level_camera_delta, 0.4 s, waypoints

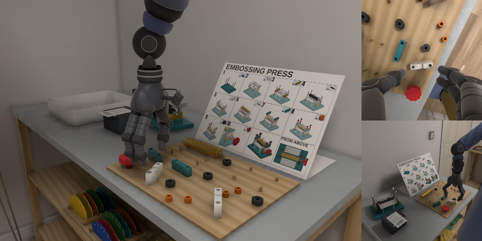R -74 298 713, -1 100 1, -50 0 -87, 76, tips 0 -50 177, 15 48 178, -15 48 178. Base. Camera 389, 0 29 96, 100 0 0

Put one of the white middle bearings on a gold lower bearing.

R501551502499500499501t500500500i500501500 B500500500
